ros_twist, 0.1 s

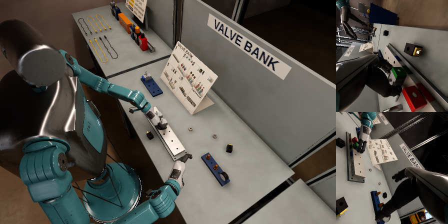R 480 -260 173, 50 18 -84, 45 78 44, 96, tips 15 -12 123, 21 106 124, 4 106 125. L 455 86 54, 53 13 -84, -23 97 1, 41, tips 15 -19 124, 24 -75 125, 7 -76 125. Base. Camera 328 -525 977, 16 59 -79, 97 -26 0

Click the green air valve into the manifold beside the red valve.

right_twist: {linear: {x: 0.000, y: 0.000, z: 0.000}, angular: {x: 0.00, y: 0.00, z: 0.00}}
right_gripper: {position: 0.096}
right_thumb: {thumb_x: 0.000, thumb_y: 0.000, thumb_z: 0.000}
right_index: {index_x: 0.000, index_y: 0.000, index_z: 0.000}
right_middle: {middle_x: 0.000, middle_y: 0.000, middle_z: 0.000}
left_twist: {linear: {x: 0.000, y: 0.000, z: 0.000}, angular: {x: 0.00, y: 0.00, z: 0.00}}
left_gripper: {position: 0.043}
left_thumb: {thumb_x: 0.001, thumb_y: 0.005, thumb_z: 0.009}
left_index: {index_x: 0.000, index_y: 0.000, index_z: 0.000}
left_middle: {middle_x: 0.000, middle_y: 0.000, middle_z: 0.000}
cmd_vel: {linear: {x: 0.000, y: 0.000}, angular: {z: 0.00}}
